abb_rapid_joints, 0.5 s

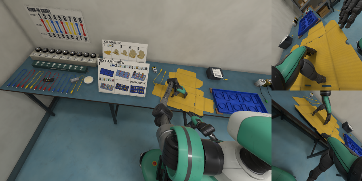R joints -10 13 -41 125 -24 -78 40, 320 -28 822, 0 0 -100, 100 3 0, 96, tips 15 -37 106, 26 139 101, 4 148 107, -17 141 102, -37 121 87. L joints 52 6 -36 43 67 -71 -74, 572 40 816, 1 -2 -100, -10 99 -2, 96, tips 16 8 123, 21 -106 124, 4 -107 125, -13 -107 122, -28 -104 102. Torso joints 313. Base. Camera -78 386 1746, 58 4 -82, 13 -99 5
T_ROB_R: MoveAbsJ [-10.3,12.6,-41.4,125.5,-23.9,-78.4,40.3], vmax, fine, tool0;
T_ROB_R: g_MoveTo 96.0;
T_ROB_R: Set_thumb [15.5,-36.9,106.0];
T_ROB_R: Set_index [25.5,139.2,101.4];
T_ROB_R: Set_middle [4.3,147.9,107.1];
T_ROB_R: Set_ring [-16.6,140.8,101.8];
T_ROB_R: Set_little [-36.9,120.9,87.4];
T_ROB_L: MoveAbsJ [52.4,6.4,-35.5,42.9,66.6,-71.4,-74.0], vmax, fine, tool0;
T_ROB_L: g_MoveTo 96.0;
T_ROB_L: Set_thumb [16.1,8.2,123.1];
T_ROB_L: Set_index [21.1,-105.7,124.2];
T_ROB_L: Set_middle [4.0,-107.0,125.3];
T_ROB_L: Set_ring [-12.6,-106.9,121.5];
T_ROB_L: Set_little [-28.1,-104.4,102.2];
Set_torso [313.5];
Set_base [0.0,0.0,0.0];

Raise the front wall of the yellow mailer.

T_ROB_R: MoveAbsJ [-10.1,12.5,-41.3,125.3,-23.8,-78.5,40.2], vmax, fine, tool0;
T_ROB_R: Set_thumb [15.3,-36.7,106.4];
T_ROB_R: Set_index [25.9,139.3,101.2];
T_ROB_R: Set_middle [4.2,148.0,106.7];
T_ROB_R: Set_ring [-16.6,140.9,101.7];
T_ROB_R: Set_little [-36.8,120.9,87.4];
T_ROB_L: MoveAbsJ [52.7,6.1,-35.8,41.3,66.3,-71.2,-74.6], vmax, fine, tool0;
T_ROB_L: g_MoveTo 84.8;
T_ROB_L: Set_thumb [14.1,7.6,122.7];
T_ROB_L: Set_middle [5.0,-97.5,127.1];
